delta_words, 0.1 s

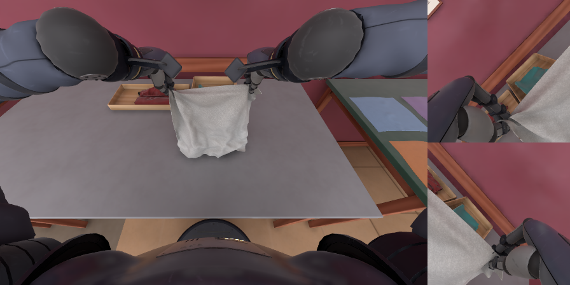R 105 231 352, 5 95 31, -22 -30 93, 0, tips 16 43 126, 25 52 126, 8 52 127, -10 43 56, -22 41 51. L -127 230 352, 0 95 31, -20 30 -93, 0, tips 15 -35 125, 24 -48 125, 8 -49 127, -10 -43 56, -22 -41 51. Base. Head 0 54. Camera 507, 0 81 58, 100 0 0

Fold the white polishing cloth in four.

R down 16 away 16 tipaway 0t501523491i496490496m498489494r500500500l500500500 L left 1 down 17 away 16 tipaway 0t502479492i497509496m497510494r499501500l501501501
